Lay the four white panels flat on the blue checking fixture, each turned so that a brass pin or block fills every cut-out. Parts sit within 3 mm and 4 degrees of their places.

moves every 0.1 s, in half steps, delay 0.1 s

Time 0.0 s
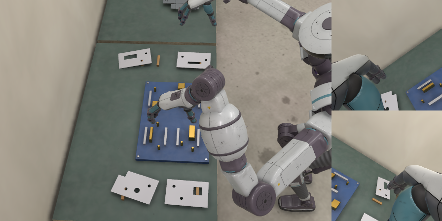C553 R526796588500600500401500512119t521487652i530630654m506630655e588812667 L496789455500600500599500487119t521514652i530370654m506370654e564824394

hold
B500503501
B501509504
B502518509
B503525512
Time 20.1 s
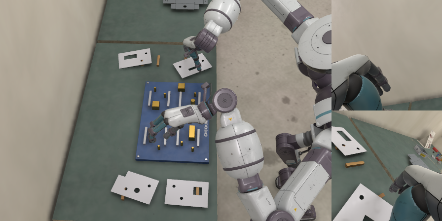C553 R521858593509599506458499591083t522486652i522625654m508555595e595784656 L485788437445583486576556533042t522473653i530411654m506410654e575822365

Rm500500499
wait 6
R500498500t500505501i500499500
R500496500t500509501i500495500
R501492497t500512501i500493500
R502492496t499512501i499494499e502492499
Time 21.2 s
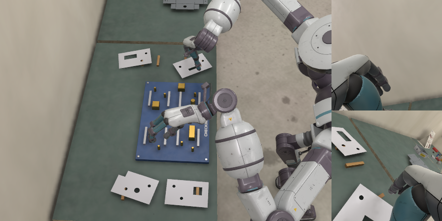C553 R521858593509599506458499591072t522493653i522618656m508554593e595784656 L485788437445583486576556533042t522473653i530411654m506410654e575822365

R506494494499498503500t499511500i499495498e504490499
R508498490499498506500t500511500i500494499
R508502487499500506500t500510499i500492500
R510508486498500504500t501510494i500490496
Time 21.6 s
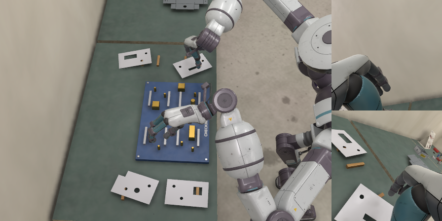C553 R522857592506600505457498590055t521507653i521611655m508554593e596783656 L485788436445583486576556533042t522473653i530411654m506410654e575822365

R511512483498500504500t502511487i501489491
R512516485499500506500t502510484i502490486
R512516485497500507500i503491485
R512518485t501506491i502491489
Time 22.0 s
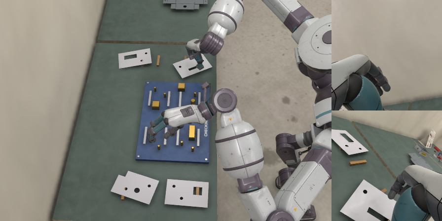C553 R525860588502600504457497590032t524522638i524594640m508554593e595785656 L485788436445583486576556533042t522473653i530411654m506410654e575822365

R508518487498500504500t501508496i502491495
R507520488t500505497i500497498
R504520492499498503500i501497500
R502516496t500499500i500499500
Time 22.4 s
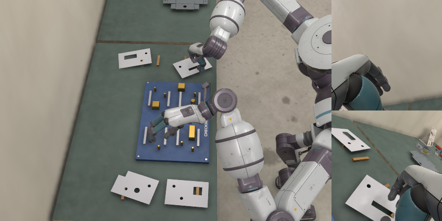C553 R526863586500600503457497590022t524528633i525587635m508554593e594786656 L485788437445583486576556533042t522473653i530411654m506410654e575822365

R502512499t500501500
R502506499t501500500
Rt500503499i500497499m500500498
Rt500502500i500499500m501500500
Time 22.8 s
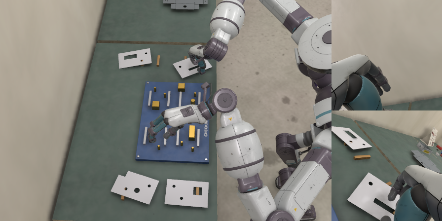C553 R527865585499600503457497590021t524528633i525586635m508555593e594787656 L485788437445583486576556533042t522473653i530411654m506410654e575822365

Rt500502500i500498500m500500499
Ri500501500m500500501
R500502500i500501500
R500506500e499498498
R500510500498502501500e499500498
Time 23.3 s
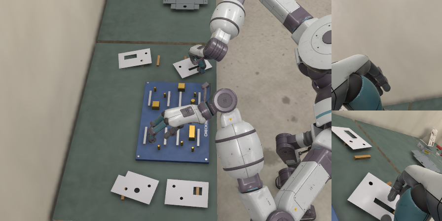C553 R527866585499600503457497590019t524531633i525585635m508555593e594787656 L485788437445583486576556533042t522473653i530411654m506410654e575822365

R500516500e499500498
R500522500e496510501
R502526499497500499500e496514501
R500526500
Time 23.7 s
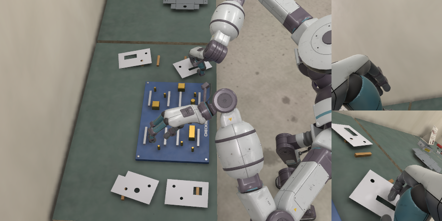C553 R527869585499600502457498590019t524531633i525585635m508555593e593788656 L485788436445583486576556533042t522473653i530411654m506410654e575822365

R500524500
R500518500
R500510500
R500508500
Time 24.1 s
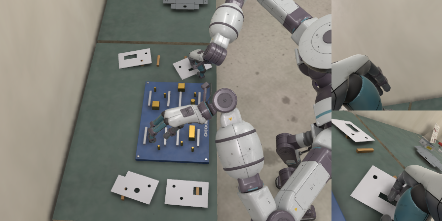C553 R527873585499600501458499591019t524531633i525585634m508555593e593791656 L485788437445583486576556533042t522473653i530411654m506410654e576821365

hold
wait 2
Rt500503500i500498501
Rt500505500i500496501
hold
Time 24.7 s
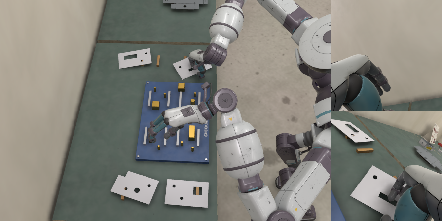C553 R527873585498600501458498591018t524531633i525585634m508555593e592791656 L485788436445583486576556533042t522473653i530411654m506410654e576821365

Ri501496501
Rt500502500i500501501
hold
Rt500502500
Rt500502500
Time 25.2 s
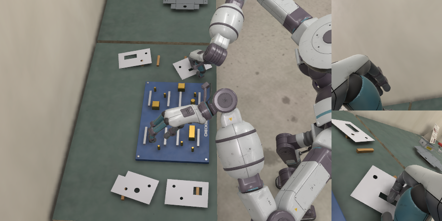C553 R527874585499600501458498591011t525537633i526582635m508555593e592791656 L485788436445583486576556533042t522473653i530411654m506410654e576821365

Rt500503500
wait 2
Rt500501500
hold
Rt500502500
hold
Rt500502500
Rt500502500
hold
Rt499502500
hold
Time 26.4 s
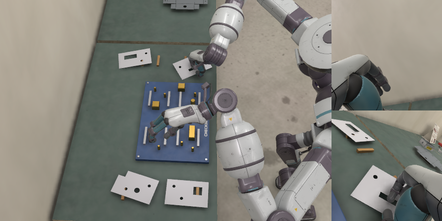C553 R527874585499600501458498591005t524543633i526582634m508555593e592791656 L485788436445583486576556533042t522473653i530411654m506410654e576821365

Rt500502500
Rt500502500
Rt500502500
Rt500502500
Rt500502500
Rt500502500
Rt500502500
Rt500502500
Rt500502500
Rt500502500
Rt500502500
Rt500502500
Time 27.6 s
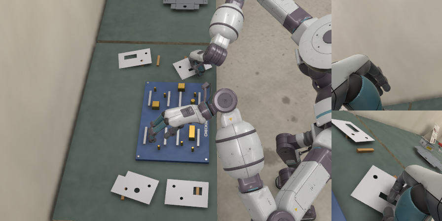C553 R527874585499600501457498591000t524549634i526582634m508555593e592791656 L485788436445583486576556533042t522473653i530411654m506410654e576821365

Rt500503500
Rt500499499i500499500
Rt500500498i500497500m500500498
Rt501502497i501495499m500499496
Rt501504497i501495498
Rt501504498i501496499m500500496
Rt500503499m500500496
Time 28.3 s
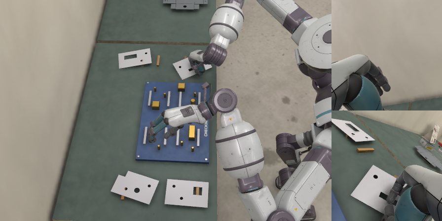C553 R527874585499600501457499591000t525552631i527578633m508554590e592791656 L485788437445583486576556533042t522473653i530411654m506410654e575821365

Ri500498500m500500496
Rt500502500i500498500m500500496
Rt500502500i500498500m500500496
Rt500502500i500498500m500500496
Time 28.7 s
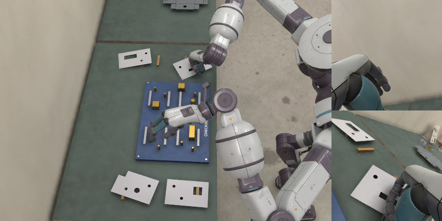C553 R527874585499600501458499591000t525555630i527575633m509554585e592791656 L485788436445583486576556533042t522473653i530411654m506410654e576821365

Rt500502500i500498500m500500496
Rt500502500i500498500m500501497
Ri500498500
Rt500502499i500497500m500502499
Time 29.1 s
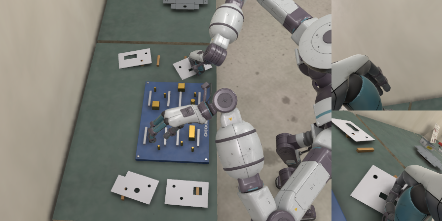C553 R527874585499600501458499591000t525556630i527574633m509554580e592791656 L485788437445583486576556533042t522473653i530411654m506410654e575821365

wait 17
R500500500
R500496500
R500492500
R500488500i500497499
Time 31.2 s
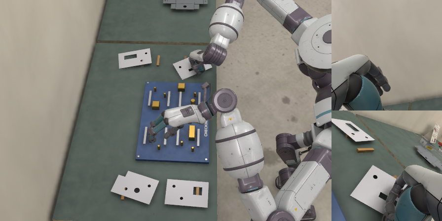C553 R527873585499600501458499591000t525556631i527573633m509556579e593791656 L485788437445583486576556533042t522473653i530411654m506410654e575821365

R500484500t499496503i500499502m500498514
R500482500i500498502
R500480500i500497502
R500480500i501495500e503488498
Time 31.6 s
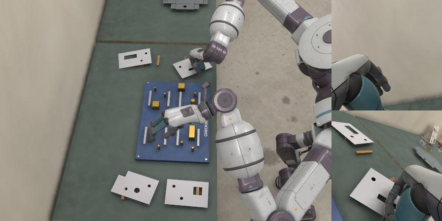C553 R527870585499600501458499591000t524553633i527572635m509554591e593790656 L485788437445583486576556533042t522473653i530411654m506410654e576821365

R500482500t500499500i501495500e503488498
R502484499t500500499i500499499e503488498
R500486500t501504498i501497498m500500499
R500488500t501507497i501495497m500499496
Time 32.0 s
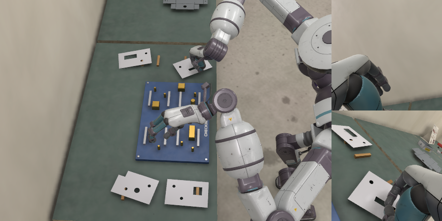C553 R527866585499600501458499591000t524551633i527569636m509554593e594788656 L485788437445583486576556533042t522473653i530411654m506410654e575822365

Rt501507496i501493496
Rt501506497m500500496
R500500500i501494497m500500496
Rm500500496
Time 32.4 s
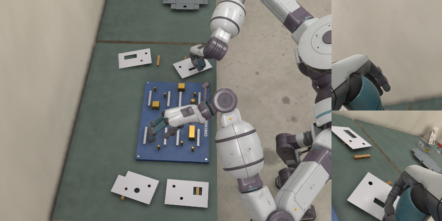C553 R527865585499600501458499591000t524553633i527568635m509554588e595787656 L485788437445583486576556533042t522473653i530411654m506410654e575822365

hold
Rt501499499i500500498m500500501
R499500498502500499500t500487501i498510500m500500505
R499498498t500480500i498515500m500501507
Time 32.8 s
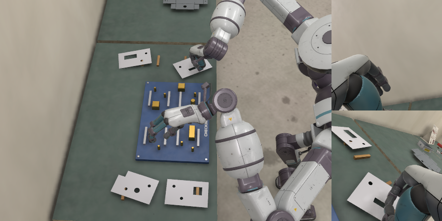C553 R527865585499600501458499591000t524552632i528569635m509554586e595787656 L485788437445583486576556533042t522473653i530411654m506410654e575822365

R500496500500500500500t500480502i498515501m500500503
R501494502m500500503
Rt500495500m500500502
R500498500
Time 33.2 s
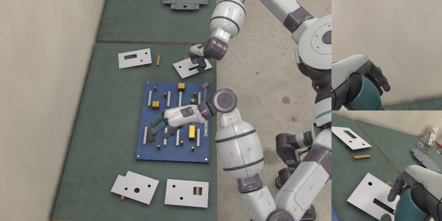C553 R527864585499600501458499591017t524531634i525585635m509554591e594787656 L485788437445583486576556533042t522473653i530411654m506410654e575822365

Rm500501501
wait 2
R500496500500498500500t500498500i500502500
R501492502500494500500t500495500i499505500
R501486502500488500500t500493501i499506500
